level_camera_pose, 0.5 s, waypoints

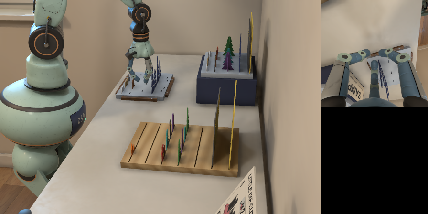R -82 585 1508, 1 100 0, -53 1 85, 23, tips 0 -20 146, 17 10 146, -17 10 147. Base. Camera 712, -1 43 90, 100 3 0
R479646627501600500447501585023t500500500i500500500m500500500 B500500500

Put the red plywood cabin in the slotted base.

R486646605500600499502501600023t500499501i500500501
